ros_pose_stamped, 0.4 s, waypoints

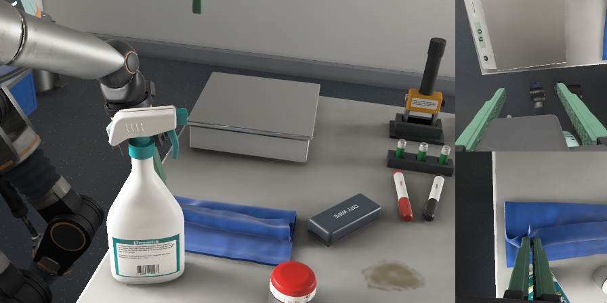R 466 -172 50, 27 0 -96, 96 -1 27, 4. L 447 157 268, 0 0 -100, 0 -100 0, 80. Camera 725 -877 611, -18 83 -54, 97 23 3
right_pose: {position: {x: 0.4662, y: -0.1719, z: 0.0502}, orientation: {x: 0.705, y: 0.696, z: 0.095, w: 0.096}}
right_gripper: {position: 0.0042}
left_pose: {position: {x: 0.4473, y: 0.1571, z: 0.2679}, orientation: {x: -1.000, y: 0.000, z: 0.000, w: 0.000}}
left_gripper: {position: 0.0800}

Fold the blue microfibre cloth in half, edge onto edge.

right_pose: {position: {x: 0.4659, y: -0.1890, z: 0.0321}, orientation: {x: 0.702, y: 0.699, z: 0.098, w: 0.099}}
right_gripper: {position: 0.0000}
